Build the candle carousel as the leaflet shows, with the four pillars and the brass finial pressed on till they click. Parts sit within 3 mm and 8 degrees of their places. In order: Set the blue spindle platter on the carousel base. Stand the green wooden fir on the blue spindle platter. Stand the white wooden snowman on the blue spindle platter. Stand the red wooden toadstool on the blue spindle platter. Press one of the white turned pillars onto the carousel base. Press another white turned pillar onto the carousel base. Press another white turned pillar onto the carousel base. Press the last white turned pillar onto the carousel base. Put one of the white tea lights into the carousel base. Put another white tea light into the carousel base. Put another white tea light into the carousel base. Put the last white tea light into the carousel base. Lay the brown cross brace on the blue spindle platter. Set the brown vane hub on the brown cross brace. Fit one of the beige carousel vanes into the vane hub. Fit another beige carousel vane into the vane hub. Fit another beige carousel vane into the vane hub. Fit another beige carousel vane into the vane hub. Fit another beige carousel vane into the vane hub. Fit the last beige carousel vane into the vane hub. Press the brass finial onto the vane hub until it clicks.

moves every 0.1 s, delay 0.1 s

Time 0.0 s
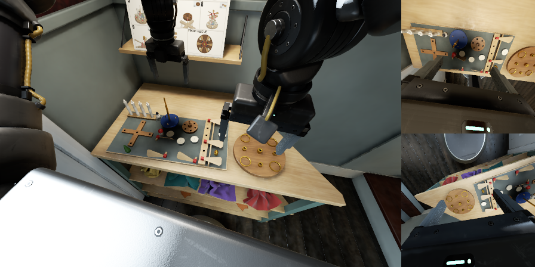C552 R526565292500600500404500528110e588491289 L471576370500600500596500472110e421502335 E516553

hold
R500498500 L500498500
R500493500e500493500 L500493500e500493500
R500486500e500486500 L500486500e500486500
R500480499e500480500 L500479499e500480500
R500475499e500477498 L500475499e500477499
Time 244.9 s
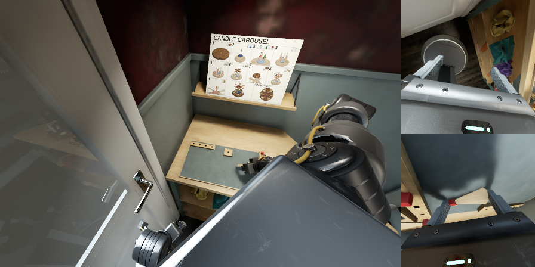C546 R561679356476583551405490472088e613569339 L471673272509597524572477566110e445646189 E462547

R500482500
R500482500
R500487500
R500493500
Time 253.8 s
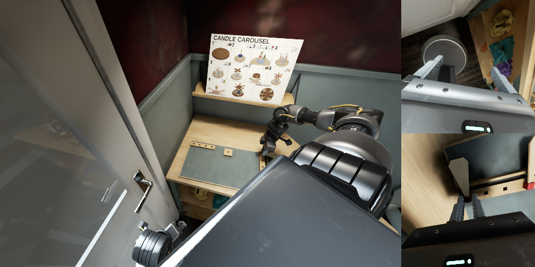C546 R592677376500600500477500403019e618576331 L471673272509597524572477566110e445646188 E462547

R500504500
hold
hold
R500500499500500500481
hold
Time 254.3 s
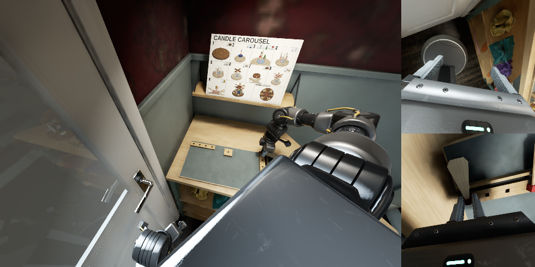C546 R592678376500600500477500403019e618577331 L471673272509597524572477566110e445646189 E462547

hold
hold
R500499500
R500494500
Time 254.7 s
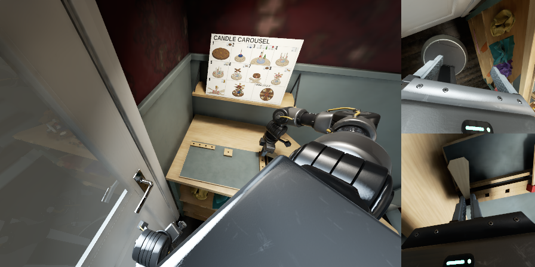C546 R592678376500600500477500403011e618577331 L471673272509597524572477566110e445646189 E462547

R499488500
R499483499
R500482499
R500485500
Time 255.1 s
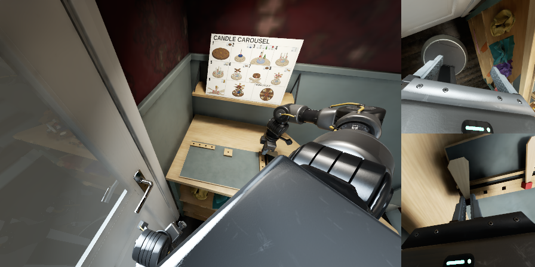C546 R592673376500600500477500403011e618573331 L471673272509597524572477566110e445646189 E462547

R499490500
hold
R500499500
hold
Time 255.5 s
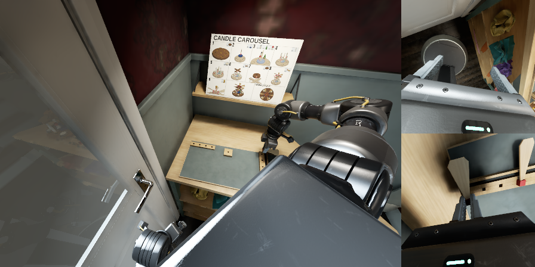C546 R592670376500600500477500403011e619568332 L471673272509597524572477566110e445646189 E462547

hold
hold
R506496497501495500500e499472508
R510492493500489500500e488440522
R511489489500483500500
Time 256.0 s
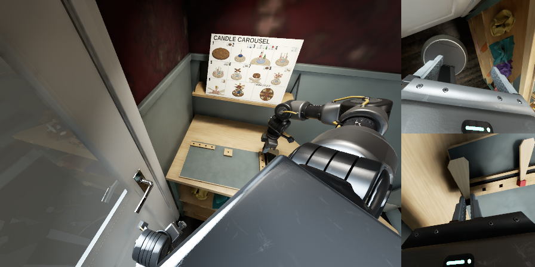C546 R593669376500600500479500402011e619565333 L471673272509597524572477566110e445646189 E462547

R515486486500478500500
R522482482500472500500
R527479480500469500500
R528479479500468500500
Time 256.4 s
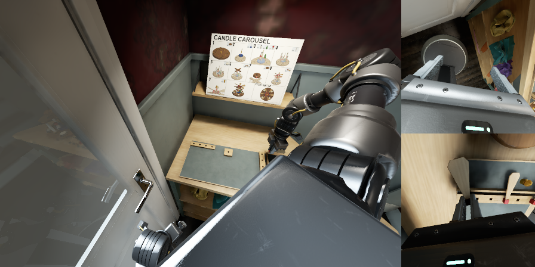C546 R600664370500600500509500400011e611539342 L472673272509597524572477566110e446646189 E462547

R528480479500468500500
R526482479499469500500
R526481479499469500500
R526480479500468500500
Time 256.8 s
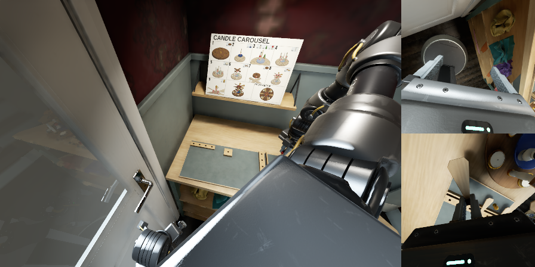C546 R610656362500600500552500415011e607525342 L471673272509597524572477566110e445646189 E462547

R526480480500468500500e491481500
R526481479500468500500
R527482479500468500500
R527482479500468500500
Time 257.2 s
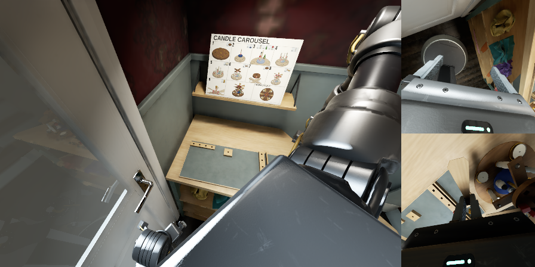C546 R622647353500600500587500451011e603517341 L471673272509597524572477566110e445646189 E462547

R526481479500469499500
R526481479500469499500
R525480479499468500500
R524483480499469500500
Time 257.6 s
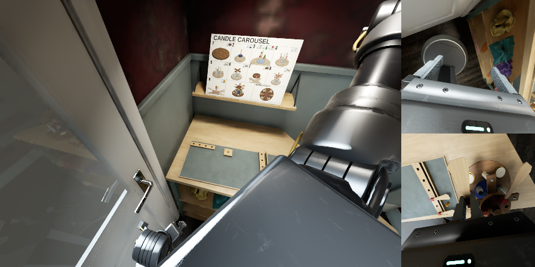C546 R633639344501600501600499493011e603513340 L471673272509597524572477566110e445646189 E462547

R521492483500473500500
R517501487500479500500
R510507493500488500500
R504508498
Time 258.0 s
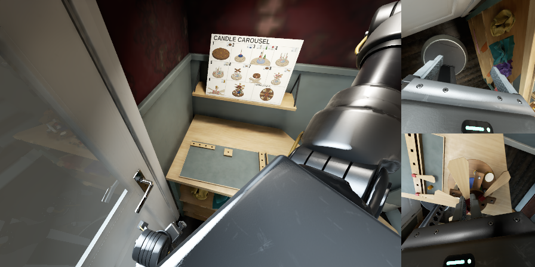C546 R641636338501600500597499525011e604514340 L472673272509597524572477566110e445646189 E462547

R500507500
R499504500
hold
hold
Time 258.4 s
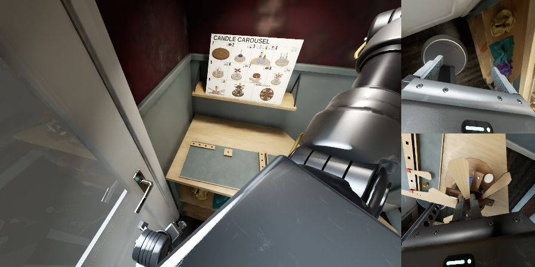C546 R642639338501600500596499529011e606517339 L472673272509597524572477566110e445646189 E462547

R500500501500500499500
R500501502500500497500e495502505
R500502502
R500503501
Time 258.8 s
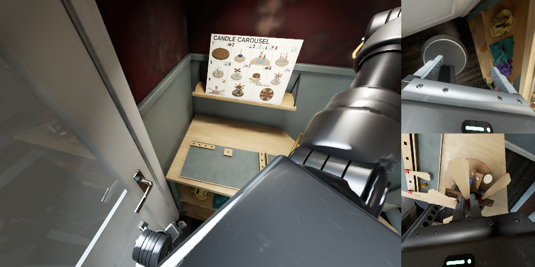C546 R642639338503600500596497529011e604517341 L471673272509597524572477566110e445646189 E462547

R499505500
R500506499
R500506499
R500506500
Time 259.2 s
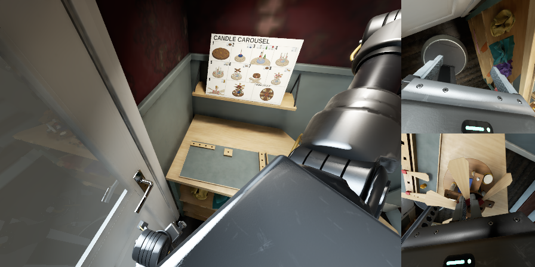C546 R641642338503600500596497529011e605519341 L471673272509597524572477566110e445646189 E462547

R499506500
R499506500
hold
hold
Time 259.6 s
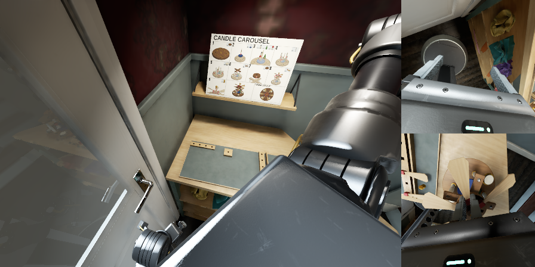C546 R641644338503600500596497529011e606520341 L472673272509597524572477566110e445646189 E462547

hold
R500501499500500500514
R500501500500500500507
hold
R500500500
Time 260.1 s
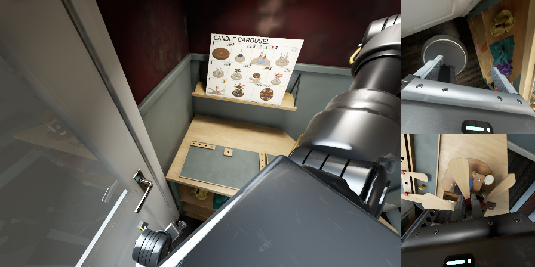C546 R642644338503600500596497529023e606520341 L472673272509597524572477566110e445646189 E462547

hold
hold
R499494500
R500484500
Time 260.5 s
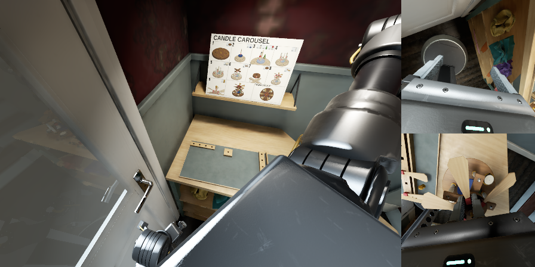C546 R641644338503600500596497529018e606520341 L471673272509597524572477566110e445646189 E462547

R497471500500498500500
R491459501499496500500
R478467502499489501500
R462493504499481501500
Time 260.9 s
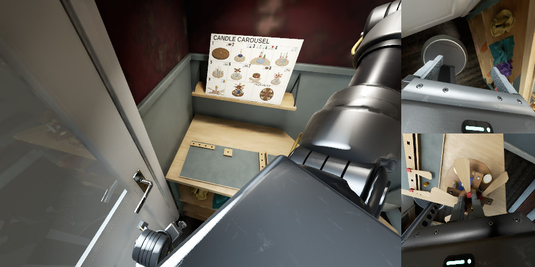C546 R639632339504600500594497533018e598509341 L471673272509597524572477566110e445646189 E462547

R451516505499475501500
R450526506499474501500
R450527507499474501500e485512516
R449525506500474501500e484514517
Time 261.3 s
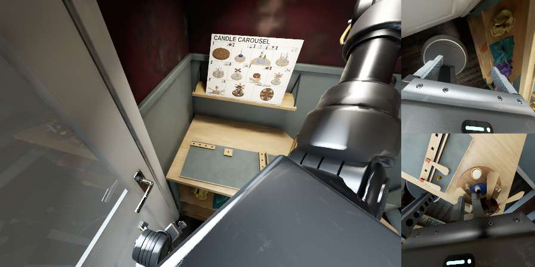C546 R621637340502600500578498562018e592511346 L471673272509597524572477566110e445646189 E462547

R448524505500474501500
R449524504500474501500
R451525504499474501500
R451525504499474501500
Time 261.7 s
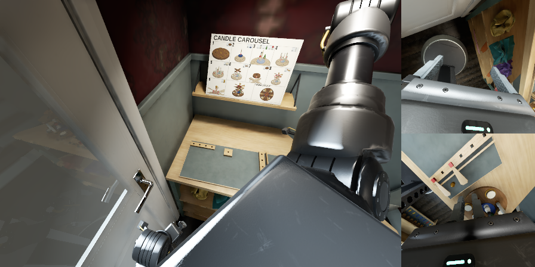C546 R603646343502600500554499584018e588516352 L472673272509597524572477566110e445646189 E462547

R460526505500479501500e501522508
R473529504500486501500e520526499
R485530502500492501500e529530494
R494529500e531531491
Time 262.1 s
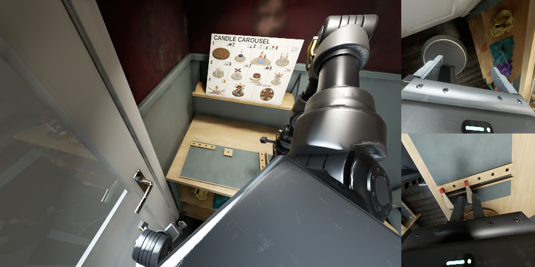C546 R586657344501600500527500596018e589525354 L472673272509597524572477566110e446646188 E462547

R498524499e526527491
R500516500500500500500e519519492
R499508500e514509493
Re507504496
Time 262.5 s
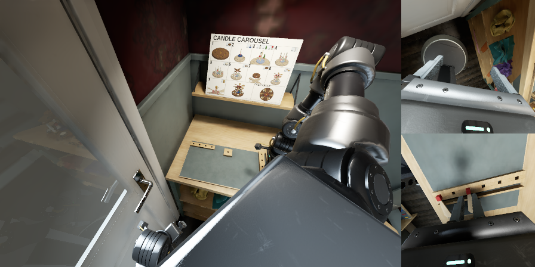C546 R584668344500600500524500597018e600537351 L471673272509597524572477566110e445646189 E462547

hold
hold
hold
R500508500e511509494
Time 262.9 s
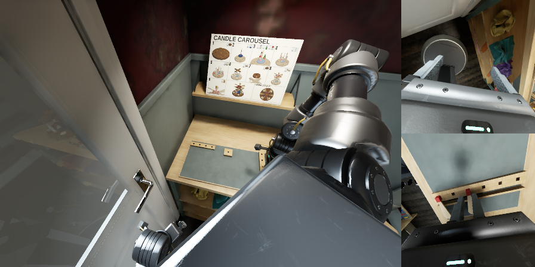C546 R584668344500600500524500597018e600537351 L471673272509597524572477566110e445646189 E462547

R499516500e522521487
R499521499e529531481
R500520500500499500500e531533477
R500515500e527529476
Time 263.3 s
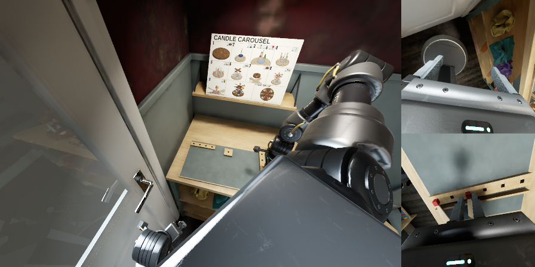C546 R584673344500600500524500597018e608545346 L472673272509597524572477566110e446646189 E462547

R500509500e520522480
R499504500e510511489
Re504504496
hold
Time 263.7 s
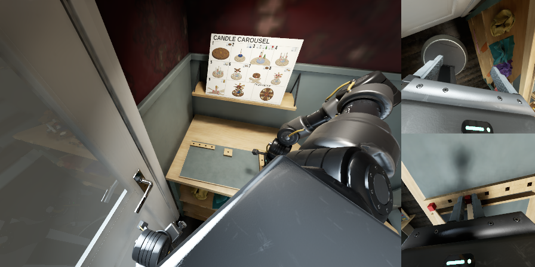C546 R584678344500600500523500597018e616554338 L471673272509597524572477566110e445646189 E462547

R500500500500500500482
hold
hold
hold
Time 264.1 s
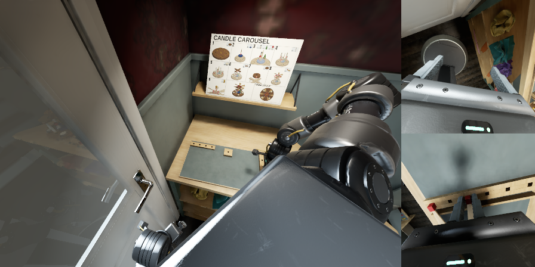C546 R584678344500600500523500597014e616554338 L471673272509597524572477566110e445646189 E462547

R500499500
R499494500
R500488500e479476520
R500482500e475469522
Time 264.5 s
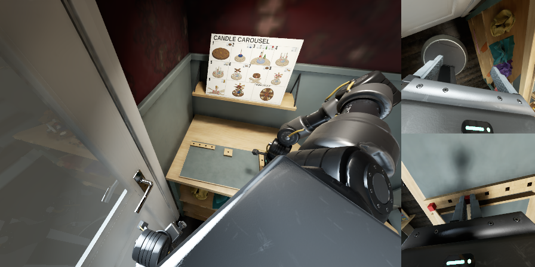C546 R584677344500600500523500597011e614553340 L471673272509597524572477566110e445646189 E462547

R500481500
R500483500
R501489499
R501495500
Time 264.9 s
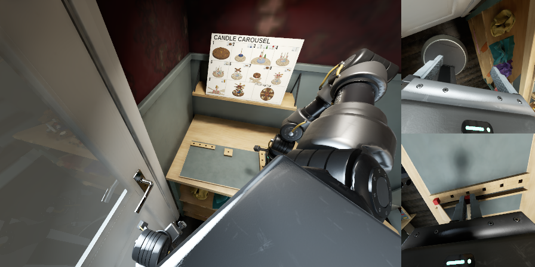C546 R584669344500600500523500597011e606540347 L472673272509597524572477566110e446646189 E462547

hold
hold
hold
hold
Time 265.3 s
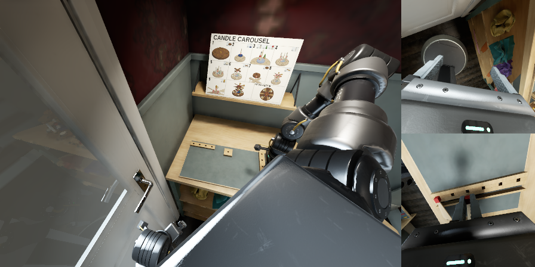C546 R584669344500600500523501597011e606539347 L471673272509597524572477566110e445646189 E462547

R500489499
R500477500
R500462500
R502453499
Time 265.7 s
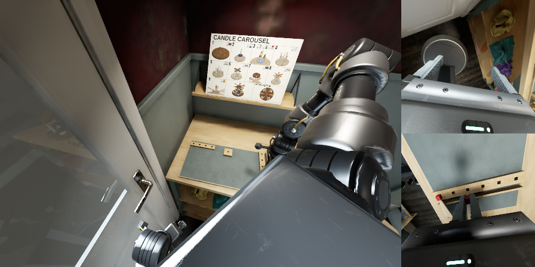C546 R584664344500600500523500597011e603534348 L471673272509597524572477566110e445646189 E462547

R510448497e478442494
R520450494
R533460491500500499500
R543470490499500499500
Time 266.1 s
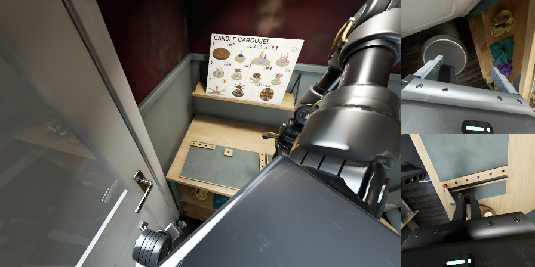C546 R589645343500600500523500597011e596513345 L472673272509597524572477566110e446646189 E462547

R550480487499500498500
R553486486
R553488486499500498500
R554487487
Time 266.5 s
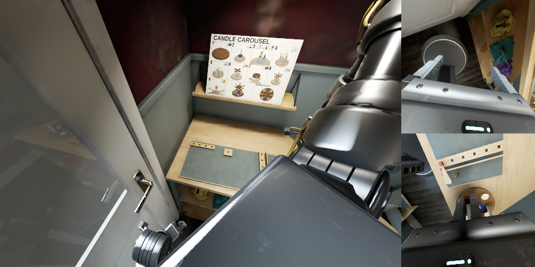C546 R610635338502600499523500597011e599502336 L471673272509597524572477566110e445646189 E462547

R554487488499499498500e508498491
R554487488e509501492
R554489488500500498500
R553491489500500498500
